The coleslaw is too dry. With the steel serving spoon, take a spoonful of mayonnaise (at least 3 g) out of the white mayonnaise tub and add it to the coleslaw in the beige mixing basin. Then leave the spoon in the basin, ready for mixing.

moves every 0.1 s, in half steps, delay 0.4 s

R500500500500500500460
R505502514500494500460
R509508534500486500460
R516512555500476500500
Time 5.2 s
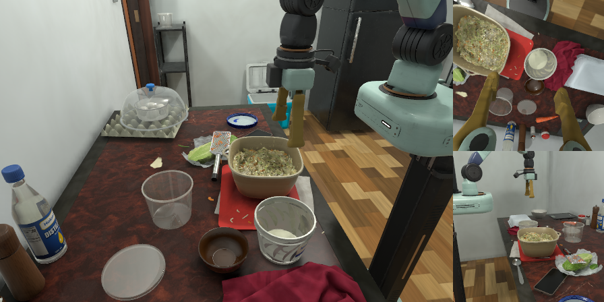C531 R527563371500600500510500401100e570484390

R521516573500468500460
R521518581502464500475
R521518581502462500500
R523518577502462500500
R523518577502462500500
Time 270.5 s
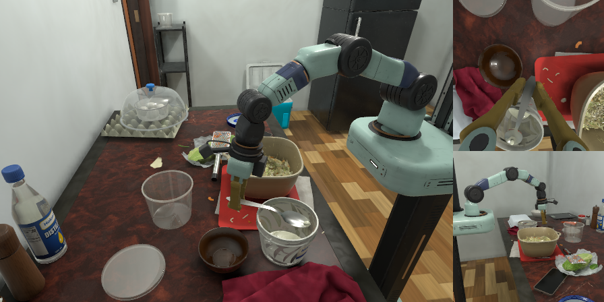C531 R502606368486599496534508594012e554529387

hold
hold
hold
hold
hold
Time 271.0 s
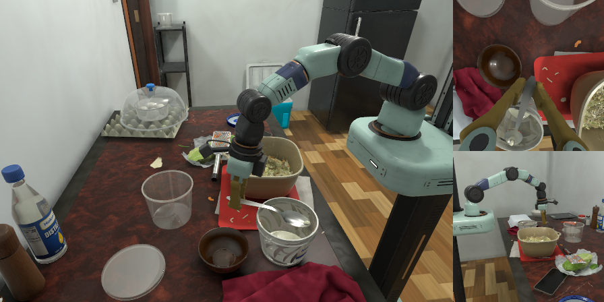C531 R502606368487599496534508594012e554529387

R498496498500498508500
R494490494503494516500
R492486492505490524500
R492484492505488528500
R492484490505486532500
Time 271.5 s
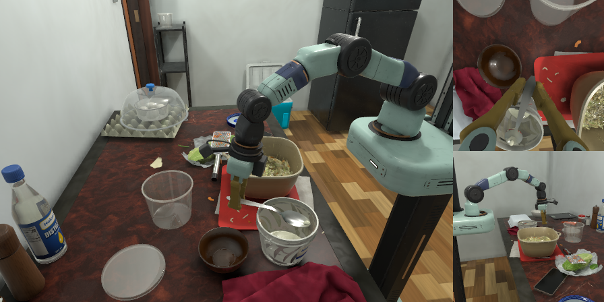C531 R502606368486599496534508594012e555528387

R492482490505486532500
R490482490507488532500
R490482490507490530500
R494484490505490528500
R500486492505490528500
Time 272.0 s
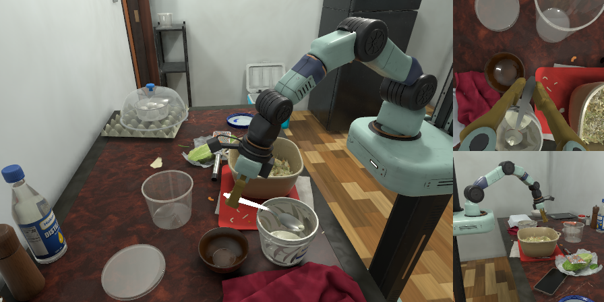C531 R500603366465594498523511597012e560521385

R504488492505492528500
R506488494505494528500
R508486492503496528500
R508488492503496524500
R506492494501496518500
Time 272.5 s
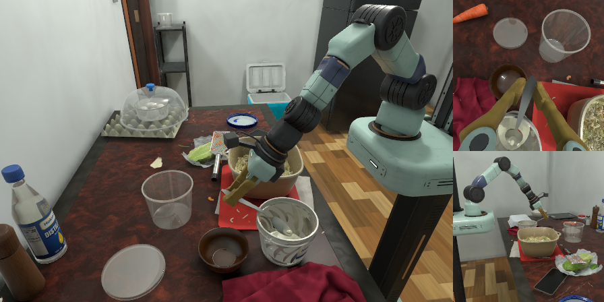C531 R498599364441581499510509599012e565516383

hold
R500500500500500502500
hold
R500500500
hold
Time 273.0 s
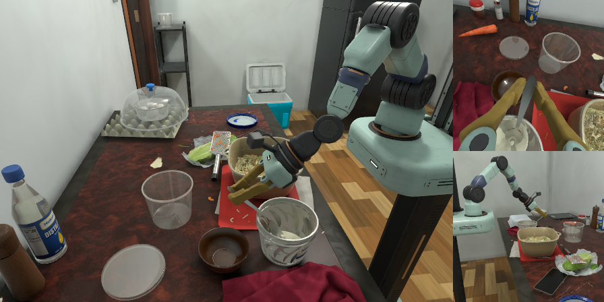C531 R500596362425566498504507600012e568515380

hold
hold
hold
hold
hold
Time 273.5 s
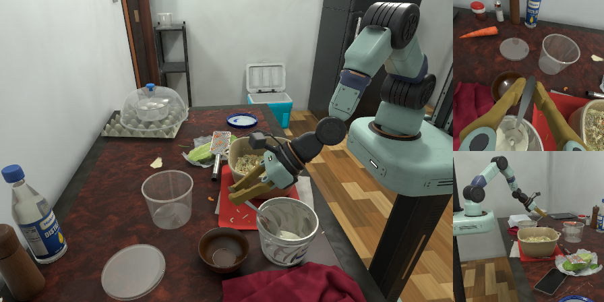C531 R500596362424565498504507600012e568516380

hold
hold
hold
hold
R502500502500502502500
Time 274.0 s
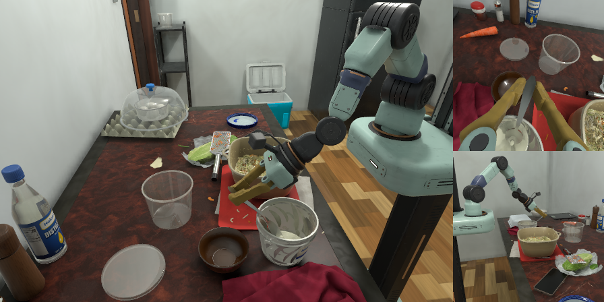C531 R500596362424565498504507600012e568516380

R510506508500512506500
R521512515500520510500
R520516511500516510500
R512516504
R496516502498502492500
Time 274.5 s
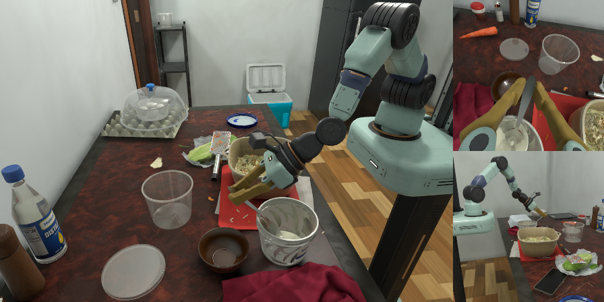C531 R500596362424565499505507600012e568516380

R482516507495500480500
R472518509495500474500
R470520509495500472500
R472520507493500472500
R476518505493500472500
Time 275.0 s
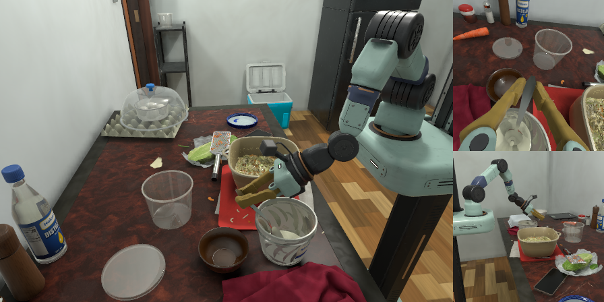C531 R503600364422562507515508599012e568519376

R490516500493498476500
R506514496493498480500
R514514497495500482500
R518512497497500484500
R518512495497500486500
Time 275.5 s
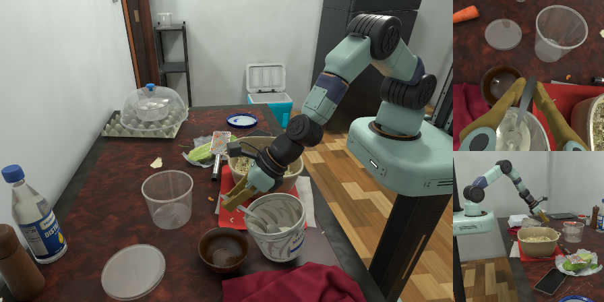C531 R496605366440580503518509598012e562521382

R516510495498500488500
R506506500497500486500
R494504504495500482500
R488504504495500480500
R488502502495498478500
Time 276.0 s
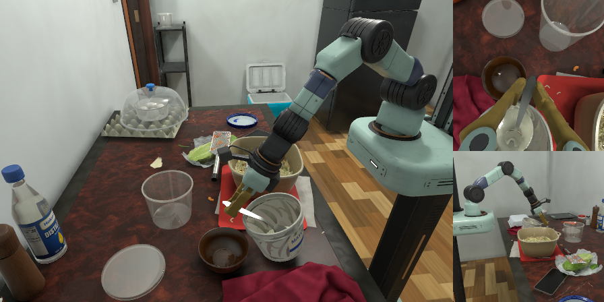C531 R499608365453588499519511598012e560522383

R494500500495498482500
R500496498496500488500
R506494498498500494500
R512494498
R514496497500500496500
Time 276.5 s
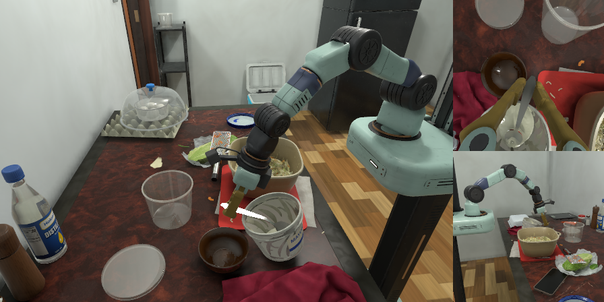C531 R498610365468595496520511597012e556527385

R514498497
R508498504498504494500
R502496512498510490500
R503492514496514488500
R508490512495514486500
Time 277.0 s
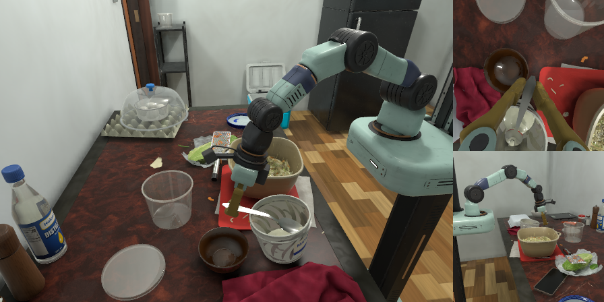C531 R500608365474596493521512597012e556527386

R508492508498510490500
hold
hold
hold
hold
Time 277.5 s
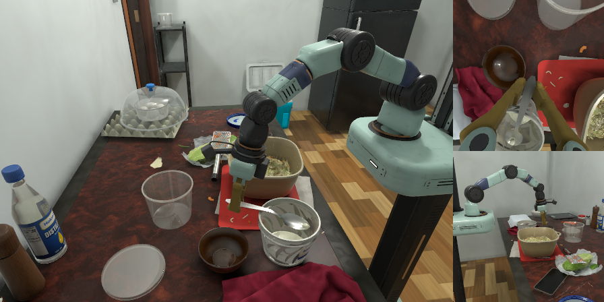C531 R502607367482598492530513594012e555527387

hold
hold
hold
hold
hold
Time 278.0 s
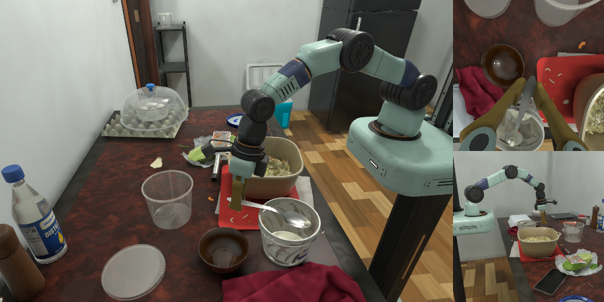C531 R502606367484598492532513594012e555527387

hold
R495488516498510500500
R487476533498520500500
R484470547498528502500
R486468557498534502500
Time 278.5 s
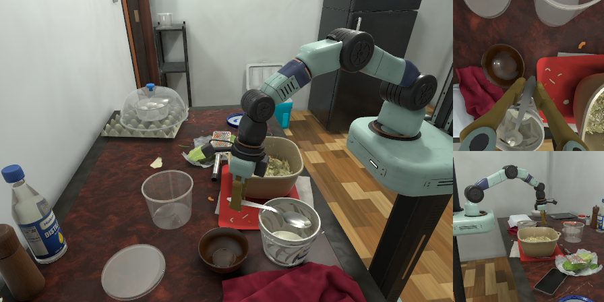C531 R502606367484598492532513594012e555527387

R492474562498538502500
R501482566500538500500
R509486572502538500500
R517490581502538500500
R522492593504534500500
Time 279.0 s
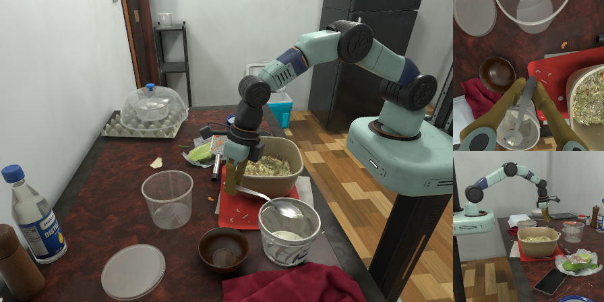C531 R499600378481598494553515584012e556522394

R526492603504532500500
R528494605504528502500
R528494605506526502500
R528494605506522500500
R530496605506522500500
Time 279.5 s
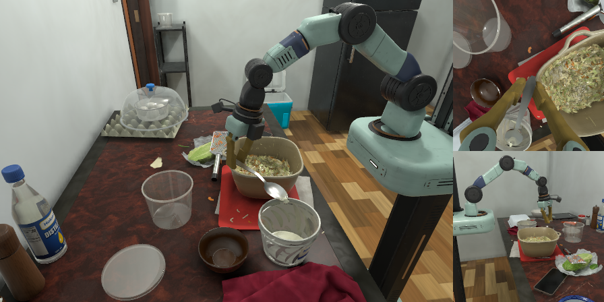C531 R502597397479598500575516564012e560516401

R530496605508522502500
R530494605512522504500
R530494595518522503500
R525492581522520505500
R518494551524516507500
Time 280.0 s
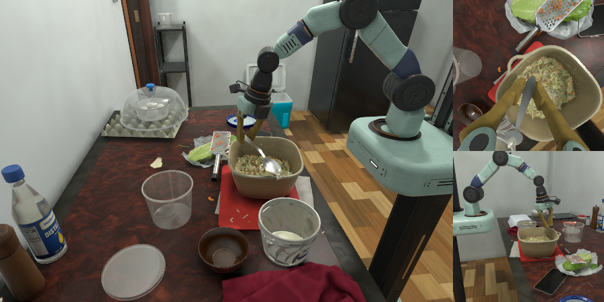C531 R510595424479597508588516545012e565511412

R511496526520510505500
R502496508512504504500
hold
hold
hold
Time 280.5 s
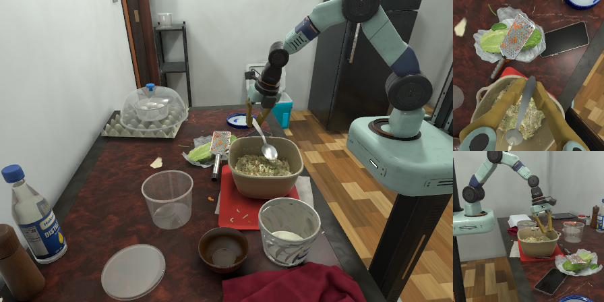C531 R517594447477594526594515530012e569509417

hold
hold
hold
R496492502508500502500
R494486504518502503500
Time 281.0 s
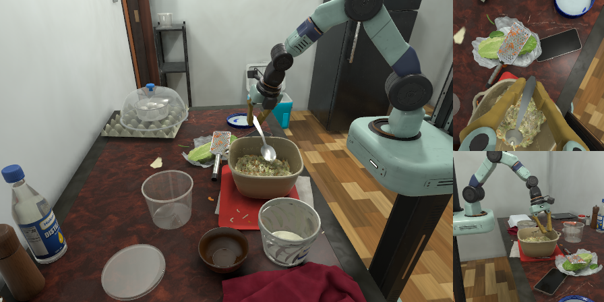C531 R517593448476592531594515529012e570508416

R490480504528502505500
R488474504532502507500
R488472502534502509500
R488476502536502511500
R488478498536500511500
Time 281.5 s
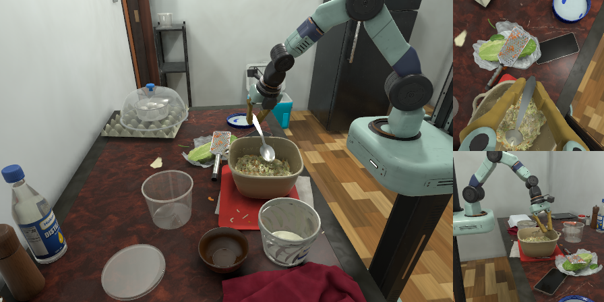C531 R517592448475589537594514530012e570508414

R488480494536500509500
R488482492536502509500
R490486490536502509500
R490496488534502509500
R491508486532502509500
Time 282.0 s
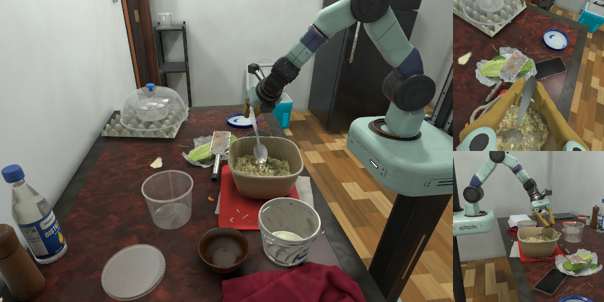C531 R514585448469569566594510533012e567509406

R495526486524500507500
R499538484514498503500
R507528468508500502500
R512506449508500502500
R514478447508500502500
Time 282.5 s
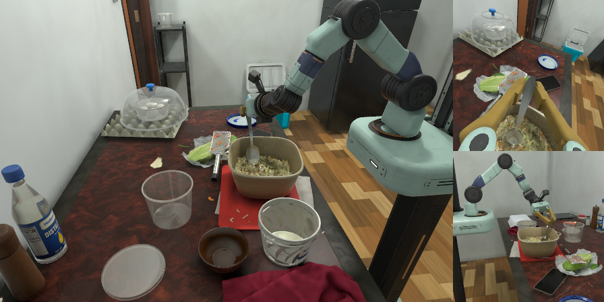C531 R511584446467544583594507534012e560516400

R510458460508500502500
R505446480
R502446496498502498500
R500456504496502498500
R500470506496500500500
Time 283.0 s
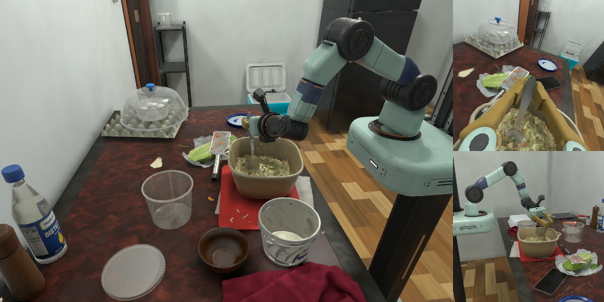C531 R513587436465533587593506535012e557522391

R500486504
hold
hold
hold
R500498500
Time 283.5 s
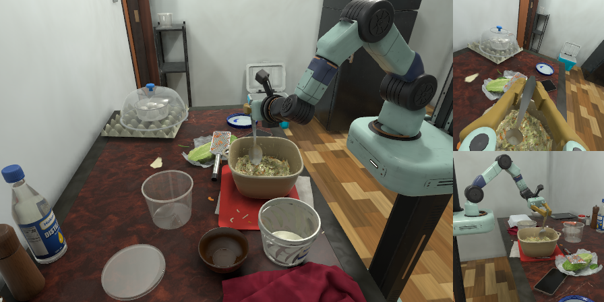C531 R513575434465535587593506535012e564514392

hold
hold
hold
hold
hold
